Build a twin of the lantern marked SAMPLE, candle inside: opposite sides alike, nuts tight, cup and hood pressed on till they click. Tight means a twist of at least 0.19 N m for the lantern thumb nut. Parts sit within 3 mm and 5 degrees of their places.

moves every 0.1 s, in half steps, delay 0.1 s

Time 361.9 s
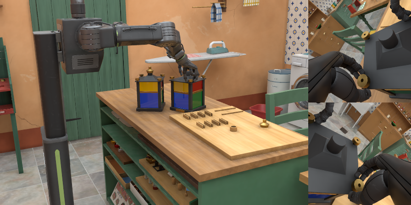C515 R544594707500600499587501550028t512519604i520560605m505560605r492535553l482533548e510527623 L542594751498600500400498500029t512481604i520440606m505440605r492466553l482468549e448526762

R501496496504372499500r500499501l500500501 L499496498501372496500r500500502l500499501
R501496497504374499500l500500502 L500496500503372497500
R504496499504374499500t500504500i500496500m500496500r500499501 L502496499503372497500t500495500i500505500m500504500
R504496499504370501500t500505500i500495500 L500498500502368499500i500506500m500505500
R499498498505372503500t500505500i500495500m500496500 L497498499503370501500t500495500i500506500m500505500e580516395
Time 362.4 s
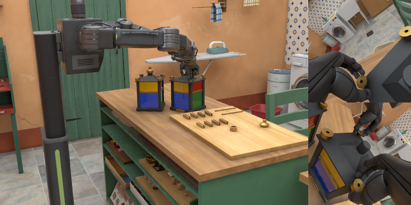C515 R545594707501600498525502597027t512520604i520559605m505560605r492534555l482533550e511533618 L542594751500600499430499429027t512481604i520441606m505441605r492466555l482467550e455525755

R493498498507404502500t500499500i500495500m500496500 L494498496503404501500t501500500i500504500m500505500
R491500499505452503500t500499500i500499500m500496501 L496496495503452501500t502495499i500502499m500501499
R496498499502520499500t500505499i500499499m500500499 L497498497503520501500t502490498i499503499m500501499r500500498l500500498
R496498499497576499500t501511498i500498499m500499499r500500499l500500498 L496498499501574502500t501487496i499504498m500503498
R495496497499610498500t501512497i499495498m500499498r500500497l501500498e527454422 L496498499500608500500t501490498r500500498l501500498
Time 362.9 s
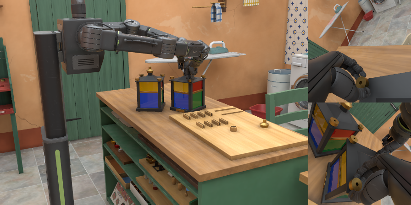C515 R545594707500600500472500596021t512521605i520555605m505554605r492534555l482533550e508540628 L542594751500600500476500403019t512478604i520447605m506445605r492466555l482467550e464526744

R491496499504620499500t502511497i499493498m500497499 L494496500500620500500t500489497r500500498l501500498e438488575
R492498501506620500500l501500498e512426477 L494496502500622500500i500504499m499504499r500500498
R490498501507618502500r500500498e503452503 L494496502498622501500t498490497r500500498l500500498e446498555
R492498502504610501500t504511497r500500498l500500498e496480520 L496496501499612498500r500500498l500500498
R496496501504580499500r500500498l500500498e497492522 L497494503499580496500
